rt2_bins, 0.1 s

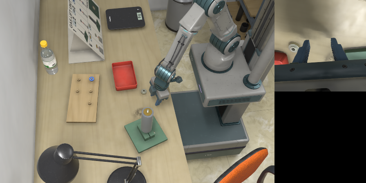R 407 168 36, 13 -5 -99, -26 96 -8, 46. Camera 625 968 1341, -9 -54 -83, -99 13 2

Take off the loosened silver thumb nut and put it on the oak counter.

0 130 125 130 126 122 116 149
